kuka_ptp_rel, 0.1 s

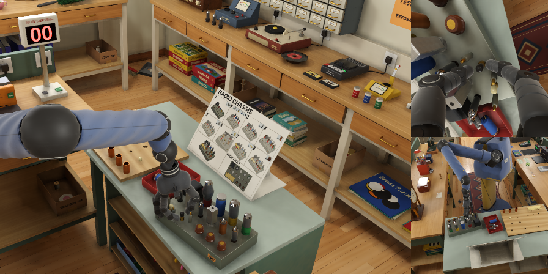R joints 52 139 -77 121 -55 5 -23, 159 -876 80, 9 -22 -97, -23 94 -23, 47, tips 0 -23 177, 15 21 178, -15 72 178. Torso joints 606. Base. Camera -1025 -982 1127, 85 3 -53, 8 -99 6

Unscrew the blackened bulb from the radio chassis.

GRIP(46.1)
